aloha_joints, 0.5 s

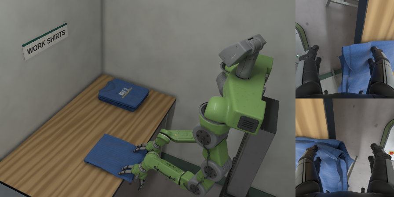R joints -22 -17 15 86 150 71 6, 446 -93 788, 43 0 -90, -90 0 -43, 126, tips 18 -73 146, 18 74 147, -18 74 146, -18 -75 147. L joints -19 -24 26 79 152 67 4, 447 109 788, 44 0 -90, 90 0 44, 126, tips 18 74 147, 18 -74 147, -18 -74 147, -18 74 146. Torso joints 829. Base. Camera 35 1124 2195, 27 -76 -59, -91 -40 9
[-0.334, -0.415, 0.452, 1.387, 2.650, 1.173, 0.074, 1.00, 0.018, 0.074, 0.147, 0.018, -0.074, 0.147, -0.018, -0.074, 0.147, -0.018, 0.074, 0.146, -0.382, -0.305, 0.262, 1.503, 2.619, 1.237, 0.097, 1.00, 0.018, -0.073, 0.146, 0.018, 0.074, 0.147, -0.018, 0.074, 0.146, -0.018, -0.075, 0.147, 0.829, 0.000, 0.000, 0.000]

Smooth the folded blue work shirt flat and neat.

[-0.333, -0.418, 0.452, 1.385, 2.652, 1.182, 0.068, 1.00, 0.019, 0.070, 0.149, 0.018, -0.074, 0.147, -0.018, -0.074, 0.147, -0.018, 0.067, 0.149, -0.382, -0.307, 0.262, 1.502, 2.621, 1.244, 0.093, 1.00, 0.018, -0.071, 0.148, 0.018, 0.074, 0.147, -0.018, 0.074, 0.147, -0.018, -0.069, 0.149, 0.828, 0.000, 0.000, 0.000]
